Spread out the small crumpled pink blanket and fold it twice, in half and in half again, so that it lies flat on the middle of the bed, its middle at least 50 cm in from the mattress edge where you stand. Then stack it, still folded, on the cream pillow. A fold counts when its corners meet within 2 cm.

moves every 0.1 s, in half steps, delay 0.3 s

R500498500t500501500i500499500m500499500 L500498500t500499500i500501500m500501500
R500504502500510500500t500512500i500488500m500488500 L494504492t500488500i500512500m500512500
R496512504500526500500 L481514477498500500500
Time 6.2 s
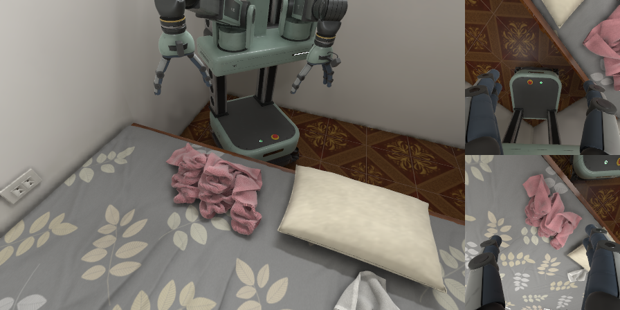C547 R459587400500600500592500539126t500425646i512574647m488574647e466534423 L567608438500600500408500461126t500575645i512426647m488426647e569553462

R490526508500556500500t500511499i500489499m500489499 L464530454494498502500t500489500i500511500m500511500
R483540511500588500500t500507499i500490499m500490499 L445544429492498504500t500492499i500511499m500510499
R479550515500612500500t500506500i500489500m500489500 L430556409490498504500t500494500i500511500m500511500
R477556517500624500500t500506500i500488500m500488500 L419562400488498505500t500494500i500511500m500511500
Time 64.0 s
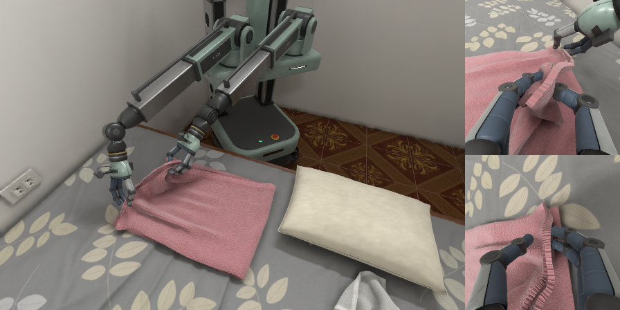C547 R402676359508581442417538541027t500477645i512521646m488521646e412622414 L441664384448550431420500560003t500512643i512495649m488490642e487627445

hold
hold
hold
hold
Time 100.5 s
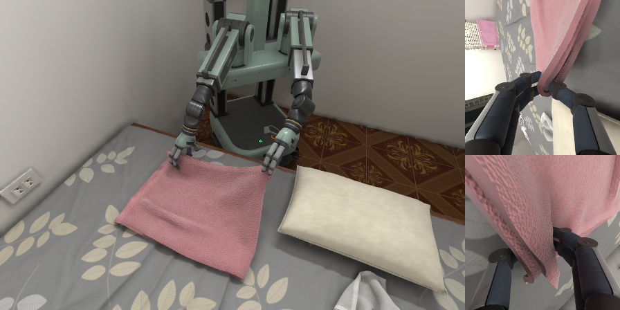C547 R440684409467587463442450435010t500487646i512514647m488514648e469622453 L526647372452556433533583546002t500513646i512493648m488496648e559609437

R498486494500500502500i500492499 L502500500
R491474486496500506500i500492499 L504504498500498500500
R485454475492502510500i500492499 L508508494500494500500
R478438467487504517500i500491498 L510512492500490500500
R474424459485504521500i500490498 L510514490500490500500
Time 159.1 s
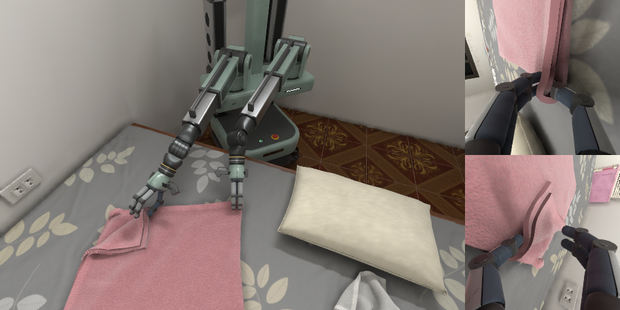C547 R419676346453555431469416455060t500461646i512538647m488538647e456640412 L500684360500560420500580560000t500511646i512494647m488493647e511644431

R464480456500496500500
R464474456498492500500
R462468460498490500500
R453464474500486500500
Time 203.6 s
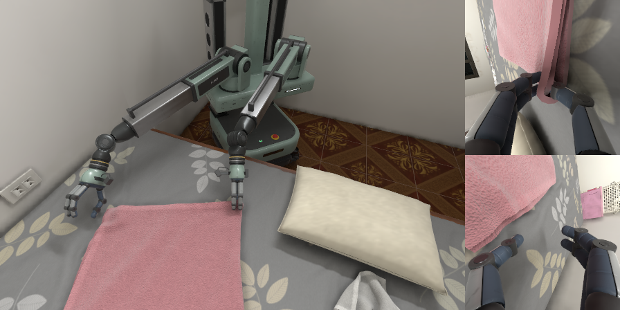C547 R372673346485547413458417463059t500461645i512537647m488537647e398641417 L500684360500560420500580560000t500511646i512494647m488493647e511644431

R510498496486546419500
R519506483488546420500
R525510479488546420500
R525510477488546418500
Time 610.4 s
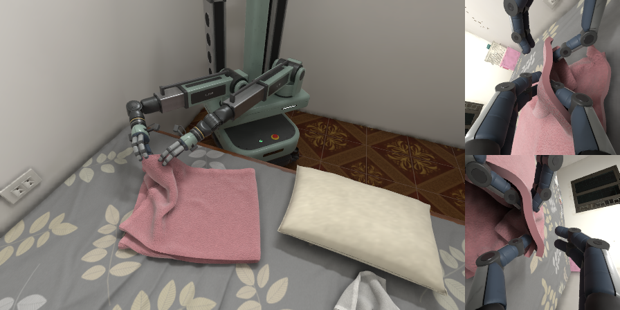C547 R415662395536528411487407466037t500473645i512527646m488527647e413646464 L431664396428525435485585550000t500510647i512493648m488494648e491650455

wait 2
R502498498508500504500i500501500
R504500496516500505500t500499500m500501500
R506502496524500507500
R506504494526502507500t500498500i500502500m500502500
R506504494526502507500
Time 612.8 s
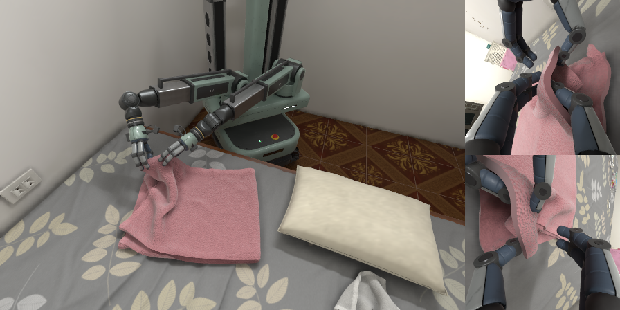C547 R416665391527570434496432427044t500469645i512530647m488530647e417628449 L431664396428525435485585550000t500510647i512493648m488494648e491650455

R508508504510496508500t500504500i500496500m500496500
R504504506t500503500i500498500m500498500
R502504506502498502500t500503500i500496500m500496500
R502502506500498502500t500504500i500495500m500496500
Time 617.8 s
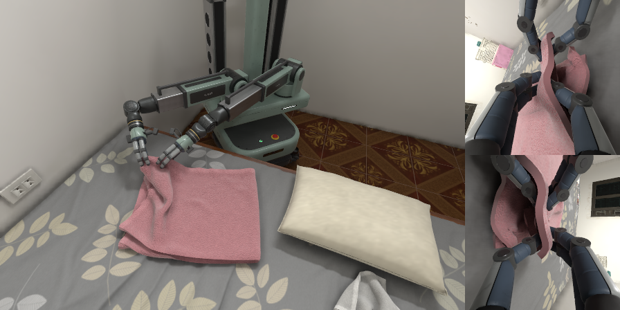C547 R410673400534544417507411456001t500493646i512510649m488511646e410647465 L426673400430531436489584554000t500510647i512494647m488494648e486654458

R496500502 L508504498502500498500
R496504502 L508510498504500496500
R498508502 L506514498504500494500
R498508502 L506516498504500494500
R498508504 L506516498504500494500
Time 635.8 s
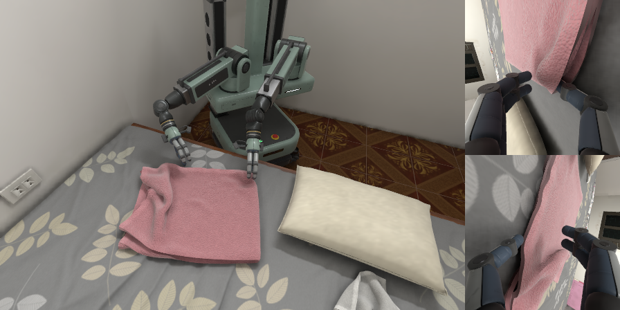C547 R447679409544556429530417453059t500461645i512538647m488538646e438640469 L515682393494557418504582557033t500526645i512476646m488475646e530643465

L496484504490500500500
L496484504490500500500
L496484506490500500500
L498484508490500500500
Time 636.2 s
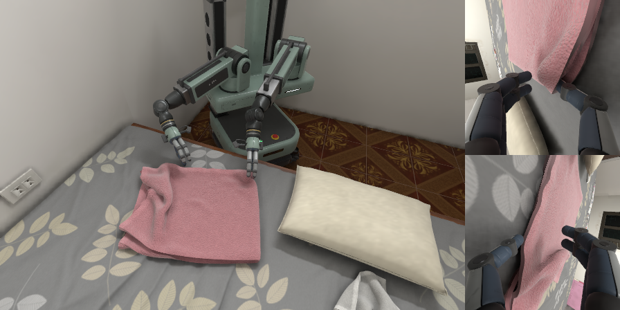C547 R447679409544556429529417453059t500461645i512538647m488538646e438640469 L515680394494554416504584553033t500526645i512476646m488475646e530643467

L498488510488500501500
L498490510488500503500
L498490510488500503500
hold
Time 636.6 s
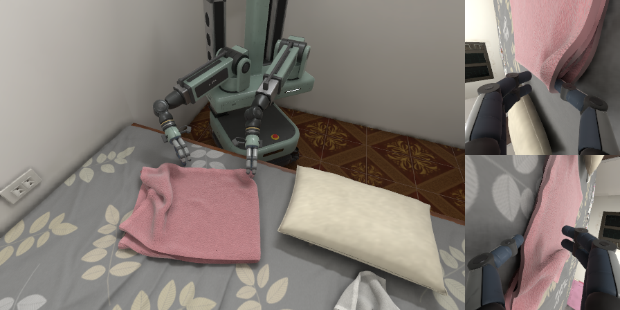C547 R447679409544556429529417453059t500461645i512538647m488538646e438640469 L514678395494549413504587549033t500526645i512476646m488475646e530643469

hold
L500498500
hold
hold
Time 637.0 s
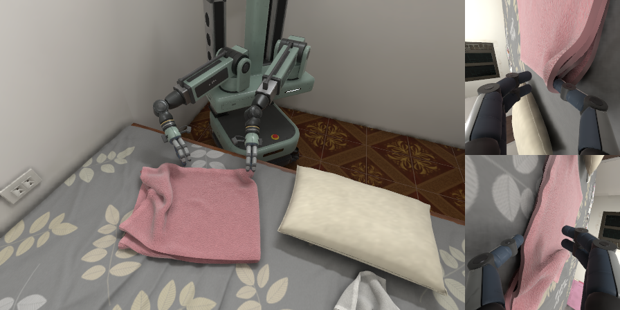C547 R447679409544556429529417453059t500461645i512538647m488538646e438640469 L514677396493544410503590544033t500526645i512476646m488475646e530645473

L500502494508500500500t500502500i500498500m500498500
L499506486518500499500t500503500i500496500m500496500
L497508482524500499500t500503500
L497510480528500497500t500504500i500496500m500496500
L495510480528500497500
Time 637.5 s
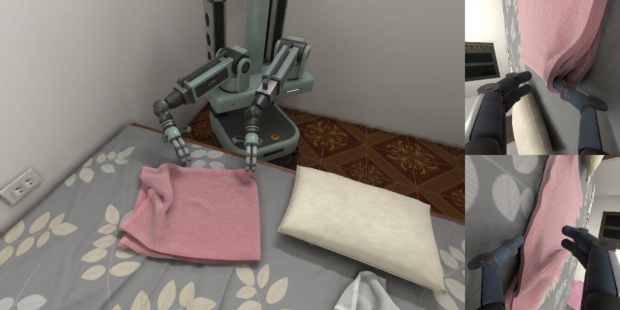C547 R447679409544556429529417453059t500461645i512538647m488538646e438640469 L514677396494546411503589545035t500527645i512475646m488475646e529644471

L495510480528500499500t500501500i500499500m500499500
L495510480526500499500
L497508482524502499500
L497508482524500499500t500496499i500503499m500503499
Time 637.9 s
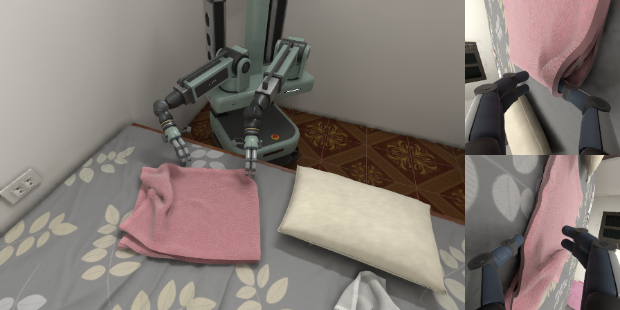C547 R447679409544556429529417453059t500461645i512538647m488538646e438640469 L513679393495558418504582557043t500531645i512471646m488471646e528640465

L497506484522500499500t500496500i500504500m500504500
L498506490516500499500t500494499
L500504498t500487497i500510498m500510498
L502502504t500496500i500504500m500504500
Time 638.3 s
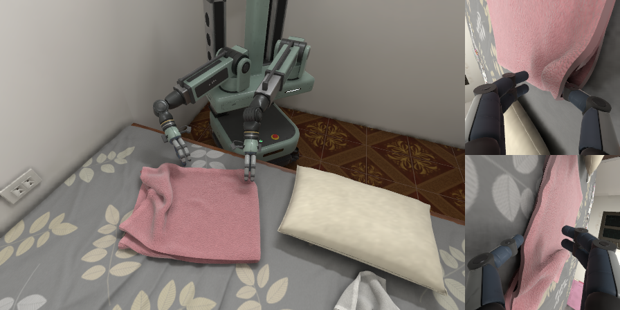C547 R447679409544556429529417453059t500461645i512538647m488538646e438640469 L513681390495569428505572569042t500530645i512471646m488471646e527636456

L502502506i500501500m500502500
L500502506t500493498i500506499m500507499
L500502506t500498501i500503501m500503501
L500502506t500498501m500503501
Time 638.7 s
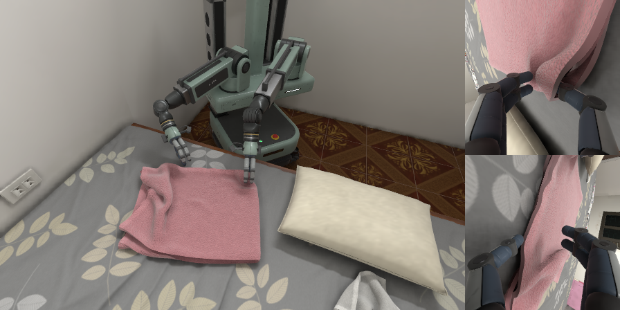C547 R447679409544556429529417453059t500461645i512538647m488538646e438640469 L512682389495574433505567574024t500520643i512479645m488479645e526635453

L502502508t500500502i500502501m500502501
L500502508t500497501i500504500m500504500
L500502506m500505500
L500502504t500496500i500504500m500505500
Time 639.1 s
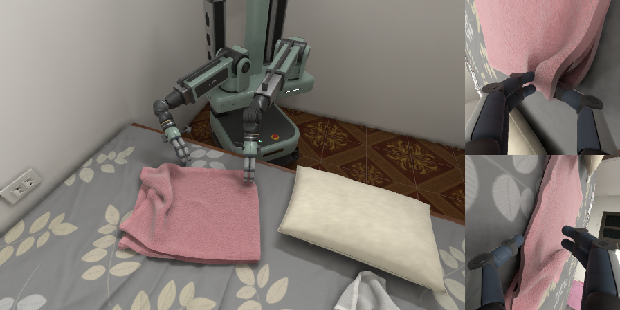C547 R447679409544556429529417453059t500461645i512538647m488538646e438640469 L512683390495574433505567574021t500519645i512481646m488481647e526636454

Lt500495500i500504500m500505500
Lt500495500i500504500m500505500
Lt500495500i500504500m500505500
Lt500495500i500505500m500505500
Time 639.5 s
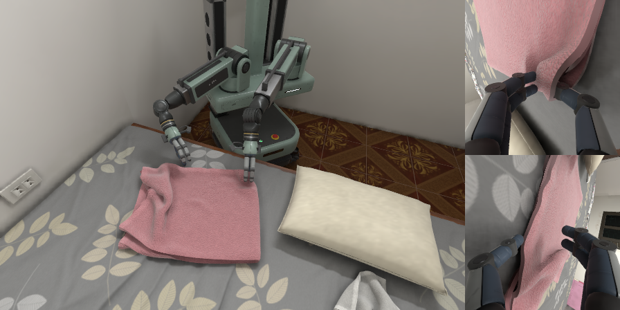C547 R447679409544556429529417453059t500461645i512538647m488538646e438640469 L512684391495574433505567574013t500515645i512485646m488486647e526636455

Lt500494500i500505500m500505500
Lt500494500i500506500m500505500
Lt500493499i500506499m500506499
Lt500498498i500508499m500507499
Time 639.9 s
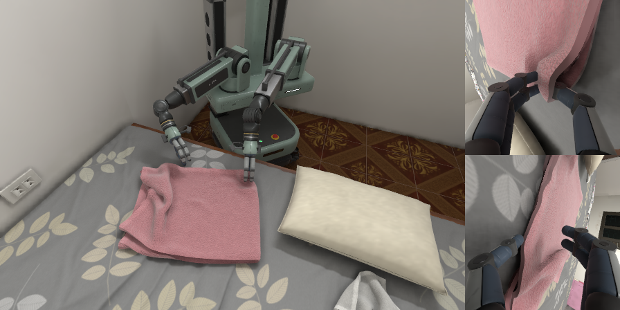C547 R447679409544556429529417453059t500461645i512538647m488538646e438640469 L512684391495574433505567574006t500512646i512487647m488491647e526636455

Lt500498498i500508499m500508499
Lt500491496i500506497m500506497
Lt500479490i500513493m500512493
Lt500469483i500520489m500519488
Lt500467481i500523488m500523487
Lt500469481
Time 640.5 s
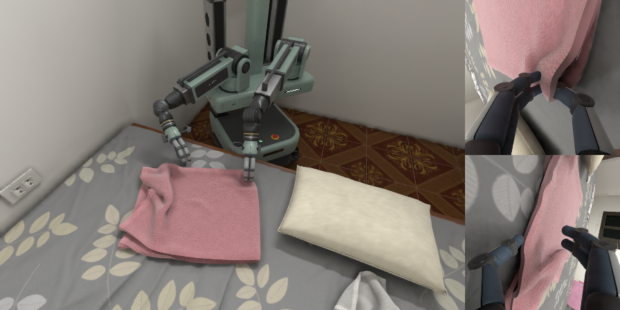C547 R447679409544556429529417453059t500461645i512538647m488538646e438640469 L512684391495574433505567574002t500512647i512491648m488495648e526636455

hold
L500494502498500500500
L498478506490500500500
L496460510482500503500
L494446510476500503500
L494440508474500503500
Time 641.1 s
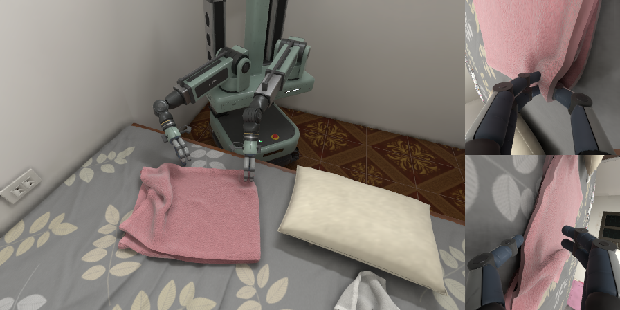C547 R447679409544556429529417453059t500461645i512538647m488538646e438640469 L512683391495574433505568574000t500508646i512491647m488494647e526636455

L494438506472500501500
L492436506472500501500
L486436505472502501500
L482434503470502501500
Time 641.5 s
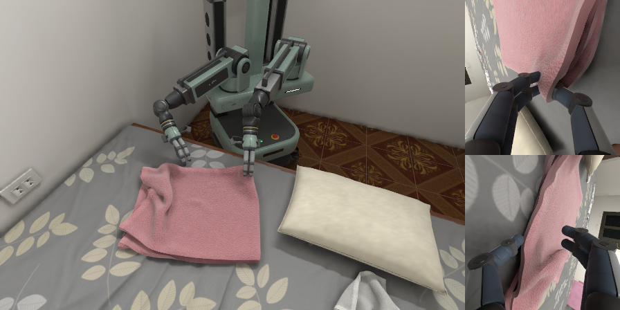C547 R447679409544556429529417453059t500461645i512538647m488538646e438640469 L511676393494565424504576565000t500508646i512491647m488494647e526634461

L480432501470504501500
L478432501470504503500
L476432499470504503500
L476432499470502503500
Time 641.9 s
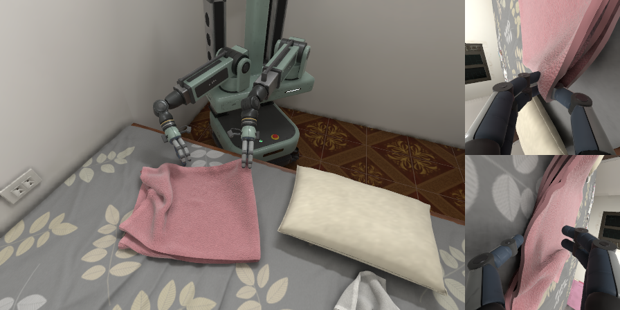C547 R447679409544556429529417453059t500461645i512538647m488538646e438640469 L509663393493550413504587549000t500508646i512491647m488494647e525631468

L476432499470502503500t500471482
L478436499472502503500
L486456501
L494476500490502500500
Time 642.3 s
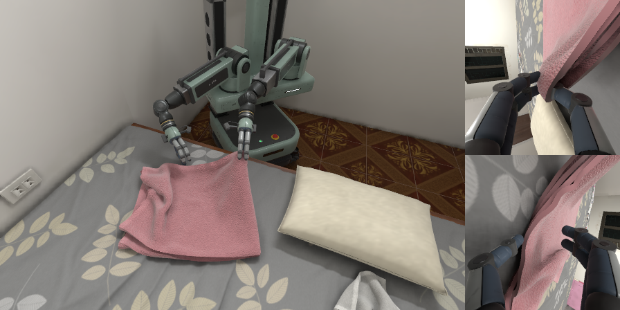C547 R447679409544556429529417453059t500461645i512538647m488538646e438640469 L505651393491534406503594534000t500508646i512491647m488494647e523629472

hold
hold
hold
hold
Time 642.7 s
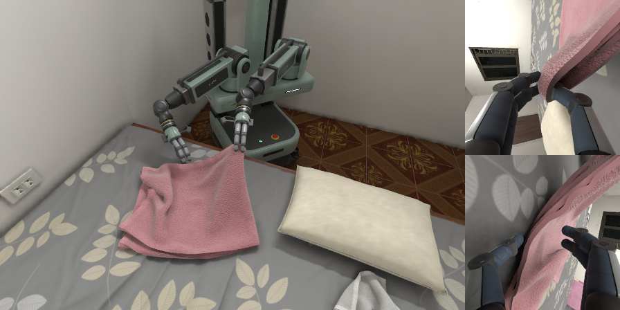C547 R447679409544556429529417453059t500461645i512538647m488538646e438640469 L502644393490524404503597524000t500508646i512491647m488494647e522629473

hold
L504500500
hold
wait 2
R524500493502492502500t500497501i500503500m500503501
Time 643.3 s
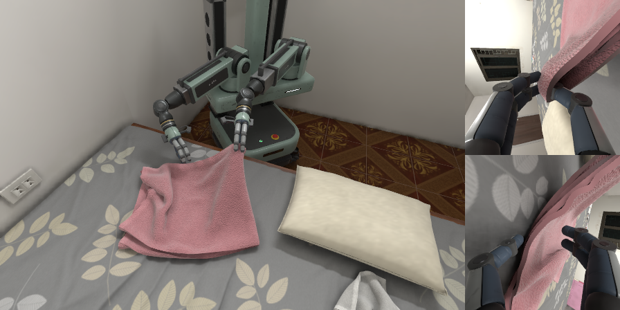C547 R447679409544556429529417453059t500461645i512538647m488538646e438640469 L502644392489524403503597524000t500508646i512491647m488494647e522629473

R547500484504484502500t500494501i500506500m500506501
R563500479506478504500t500494500m500506500
R567500477504478504500t500495500i500505500m500505500
R571498477504478504500t500495500i500505500m500505500
R573498476502480502500t500494500i500506500m500506500
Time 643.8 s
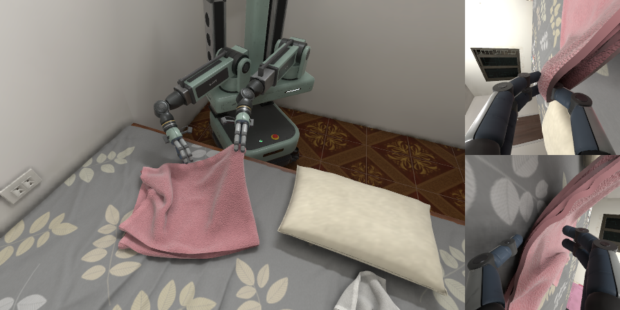C547 R451679407547557433533418453066t500458646i512541647m488541647e440640465 L502644392489524403503597524000t500508646i512491647m488494647e522629473

R573498476502482502500i500506500
R571498475502484502500
R555498469t500498500
R536498462500498500500
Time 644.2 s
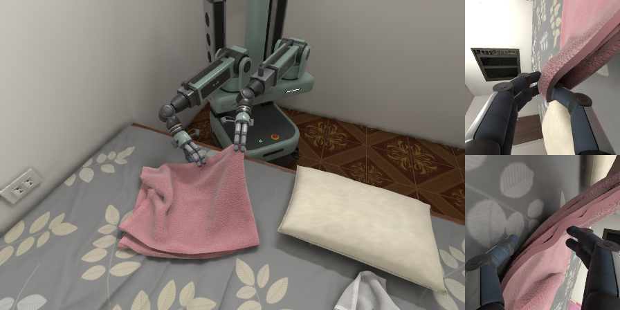C547 R464679403554559440540420456079t500451646i512547647m488547647e447639459 L502644392489524403503597524000t500508646i512491647m488494647e522629473

R522498457500504500500
R518498455500508500500
R516498455500508500500
R514498457500508500500
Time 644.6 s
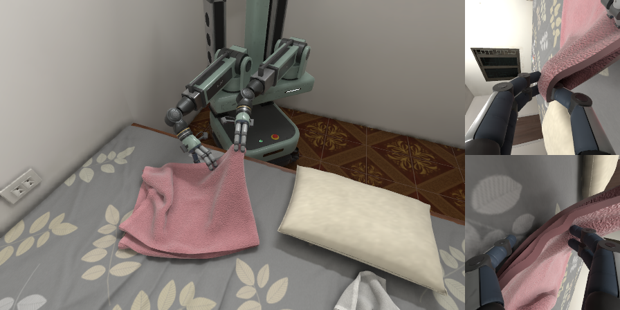C547 R472679399557560444543420458083t500449646i512549647m488549647e451639454 L502644392489524403503597524000t500508646i512491647m488494647e522629473

R494498466498512500500m500501500
R475496479498514498500
R457496490498518498500
R454496492498518498500
